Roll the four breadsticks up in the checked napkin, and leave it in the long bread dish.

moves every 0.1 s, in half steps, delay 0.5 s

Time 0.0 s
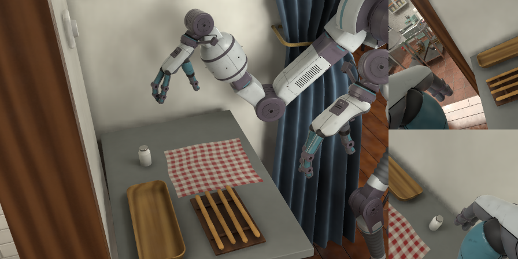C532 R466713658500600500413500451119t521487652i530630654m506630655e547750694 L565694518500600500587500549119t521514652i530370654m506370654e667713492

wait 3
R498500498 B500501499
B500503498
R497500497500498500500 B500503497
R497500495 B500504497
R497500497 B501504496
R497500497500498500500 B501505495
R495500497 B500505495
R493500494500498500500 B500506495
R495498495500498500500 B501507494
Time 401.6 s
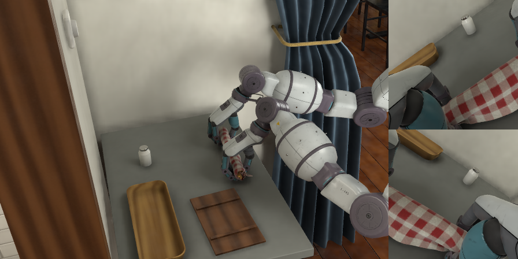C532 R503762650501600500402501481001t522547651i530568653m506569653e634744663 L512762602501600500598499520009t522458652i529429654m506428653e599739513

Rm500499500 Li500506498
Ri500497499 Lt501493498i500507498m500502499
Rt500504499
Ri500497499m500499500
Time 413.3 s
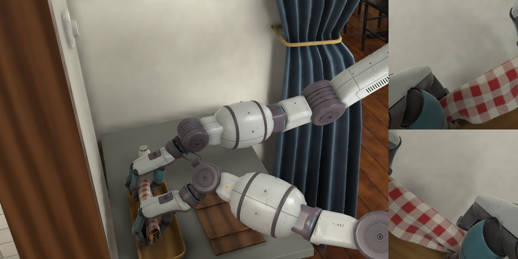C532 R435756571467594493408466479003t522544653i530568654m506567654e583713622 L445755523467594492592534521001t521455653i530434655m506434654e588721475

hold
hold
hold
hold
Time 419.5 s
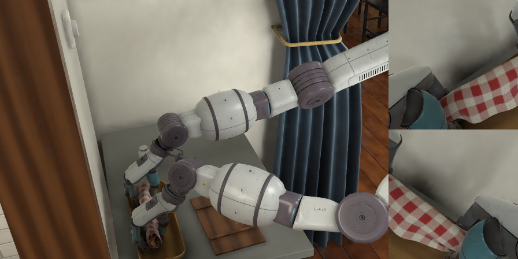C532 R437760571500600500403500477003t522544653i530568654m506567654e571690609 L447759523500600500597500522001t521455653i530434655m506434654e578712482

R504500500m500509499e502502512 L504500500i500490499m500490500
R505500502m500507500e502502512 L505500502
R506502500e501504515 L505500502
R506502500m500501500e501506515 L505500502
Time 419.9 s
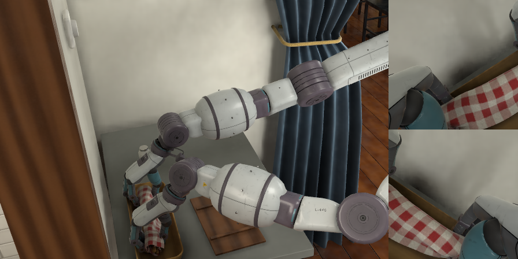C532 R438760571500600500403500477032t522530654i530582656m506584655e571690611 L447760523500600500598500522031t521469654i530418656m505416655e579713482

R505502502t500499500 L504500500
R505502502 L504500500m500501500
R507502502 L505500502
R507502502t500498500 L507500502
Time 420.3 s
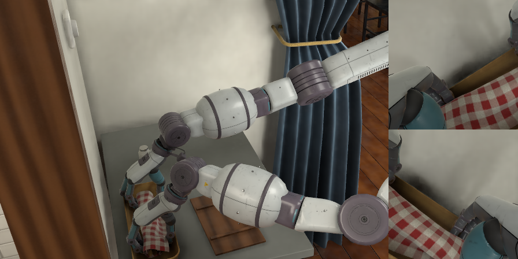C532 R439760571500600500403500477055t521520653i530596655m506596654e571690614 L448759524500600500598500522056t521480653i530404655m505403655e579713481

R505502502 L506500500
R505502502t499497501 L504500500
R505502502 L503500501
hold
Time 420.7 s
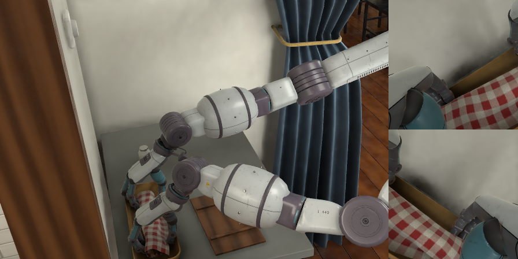C532 R440760571500600500403500477055t522521653i530596655m506596654e571692616 L450760524500600500598500522056t521480653i530404655m505403655e580714481

Rt500497500m500501501
hold
Rt500497499
Rm500501500
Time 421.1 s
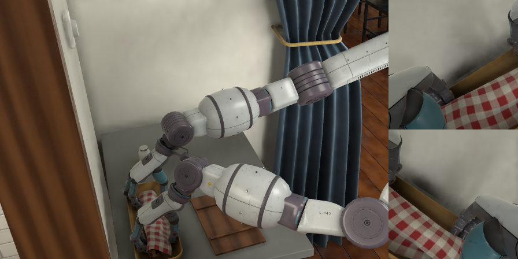C532 R441760572500600500403500477055t521521653i530596655m506596654e572693619 L451759524500600500598500522056t521480653i530404655m505404655e581715480

hold
hold
Rm500502500
hold
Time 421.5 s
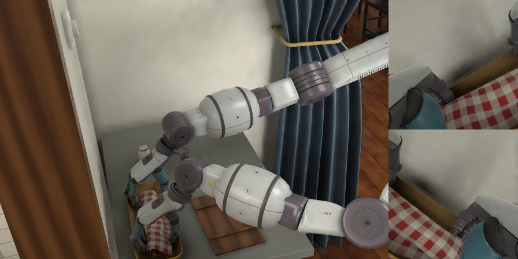C532 R441760572500600500403500477056t521520654i530596655m506596655e572694619 L451759524500600500598500522056t521480653i530404655m505404655e581715480

hold
hold
R498498501 L500496500
R497494499 L500492500
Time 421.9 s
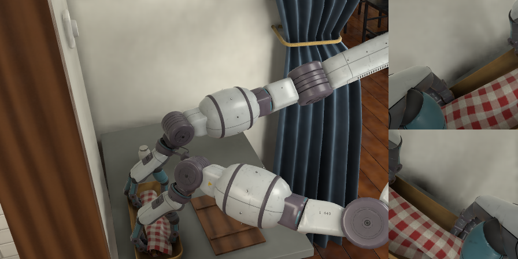C532 R441760572500600500403500477056t521520653i530596655m506596655e572694619 L451759524500600500598500522056t521480653i530404655m505404655e581715480

R497488499m500503500 L500486500
R500484500 L503484501
R503482503t500501501 L504482500
R507482502t500502500m500499500 L507482502
R511482502m500498500 L510482505
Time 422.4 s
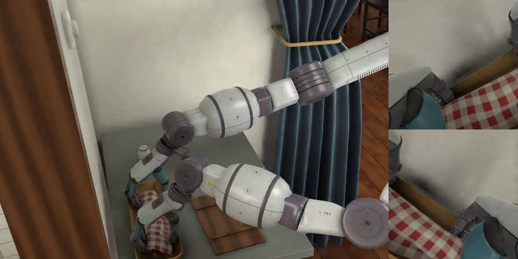C532 R441760572500600500403500477056t521520653i530596655m506596655e572694619 L451759524500600500598500522056t521480653i530404655m505404655e581715480

R514480503 L515482505
R519480506 L519480506
R523478504 L524478506
R524478506499500503500 L524478506499500503500
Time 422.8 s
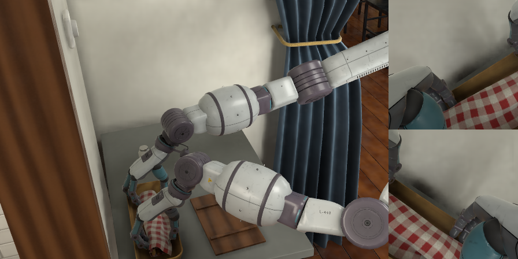C532 R441757572500600500403500477059t521517653i530596655m506598655e572694621 L451756524500600500598500522056t521480653i530404655m505404655e580714479

R524474506498500505500 L523474504498500505500
R531464508497500510500 L529464504497500510500
R541450508496500512500 L537452507498500511500e520506467
R552446512497500514500 L547446510497500514500
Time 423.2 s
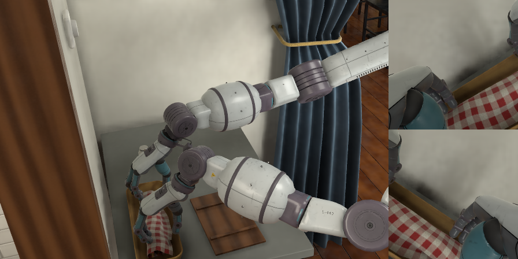C532 R444752572500600500403500477056t521519653i530596655m506597655e574696627 L454751525500600500597500522056t521480653i530404655m505404655e582715477

R556446517496500517500e539526575 L552444512496500517500
R557452515496500517500e540526571 L557452515496500517500
R554456514495500515500 L554456514497500514500
R542468510495498510500 L545468511497500510500
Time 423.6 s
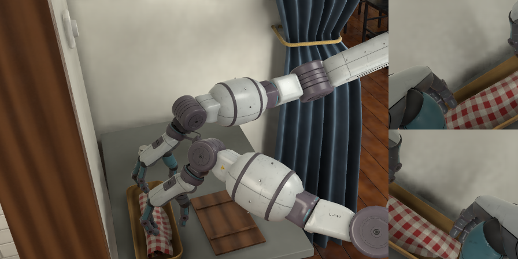C532 R450746574495600499403495478056t521519653i530596655m506596655e578701637 L460745526495600499597505522056t521480653i530404655m505404655e585717473

R528480506498498507500 L530476506498500507500
R513490501 L514490503499500503500
hold
L498502501500500500500
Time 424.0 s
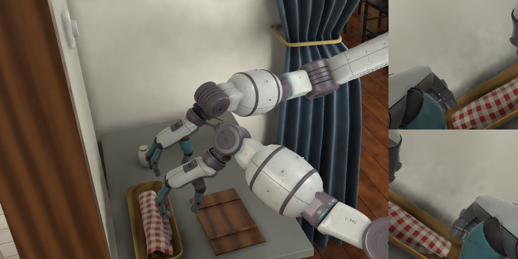C532 R461734577482598496404482478056t521519653i530596655m506596655e586707653 L470733529482598496596518522056t521480653i530404655m505404655e590719466

hold
hold
L500498500
L500498500
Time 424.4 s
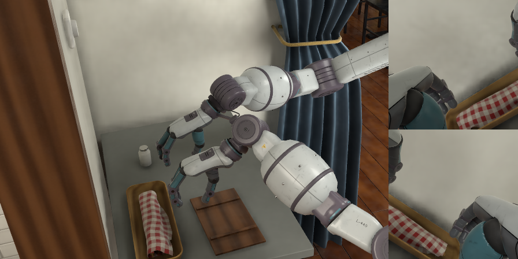C532 R468729578475597495406475478056t521519653i530596655m506596655e591710660 L478728530476597495594525522056t521480653i530404655m505404655e594721463

R500498500 L500498500
hold
hold
hold
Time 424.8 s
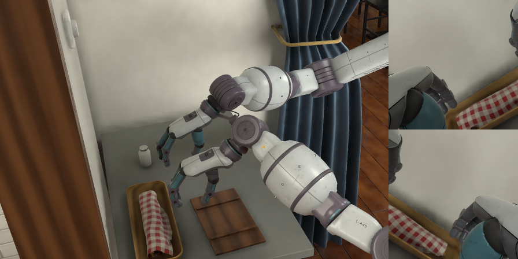C532 R468729578476597495406475478056t521519653i530596655m506596655e591710659 L477728530476597495594525522056t521480653i530404655m505404655e594721463

hold
hold
hold
hold
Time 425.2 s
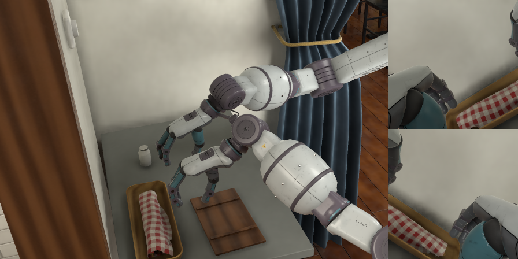C532 R468729578476597495406475478056t521519653i530596655m506596655e591710659 L477728530476597495594525522056t521480653i530404655m505404655e594721463

hold
hold
hold
hold
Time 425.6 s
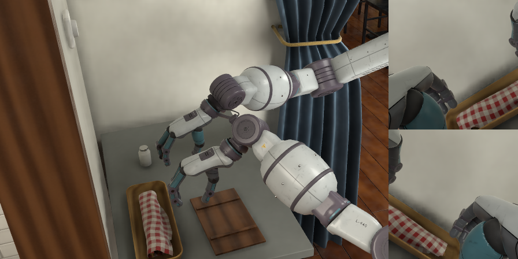C532 R468729578476597495406475478056t521519653i530596655m506596655e591710659 L477728530476597495594525522056t521480653i530404655m505404655e594721463

hold
hold
hold
hold
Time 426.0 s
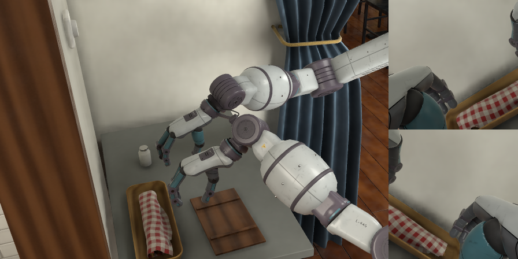C532 R468729578476597495406475478056t521519653i530596655m506596655e591710659 L477728530476597495594525522056t521480653i530404655m505404655e594721463

done
